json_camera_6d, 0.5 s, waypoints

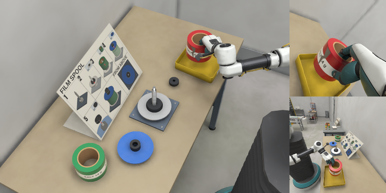R 270 -204 1535, -5 30 95, -22 -93 28, 19, tips 14 33 124, 24 66 125, 5 67 125, -11 43 56, -22 42 51. Base. Camera 1251, -3 -60 -80
{"arm": {"position": [0.270, -0.204, 1.535], "rotation": [-0.974, 0.196, -0.114, -0.221, -0.935, 0.279], "gripper": 0.019, "thumb": [0.014, 0.033, 0.124], "index": [0.024, 0.066, 0.125], "middle": [0.005, 0.067, 0.125], "ring": [-0.011, 0.043, 0.056], "little": [-0.022, 0.042, 0.051]}, "base": [0.000, 0.000, 0.000]}

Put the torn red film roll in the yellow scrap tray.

{"arm": {"position": [0.287, -0.204, 1.562], "rotation": [-0.976, 0.190, -0.108, -0.213, -0.939, 0.269], "gripper": 0.004, "thumb": [0.020, 0.072, 0.102], "index": [0.021, 0.044, 0.117], "middle": [0.005, 0.046, 0.115], "ring": [-0.010, 0.042, 0.056], "little": [-0.022, 0.042, 0.051]}, "base": [0.000, 0.000, 0.000]}
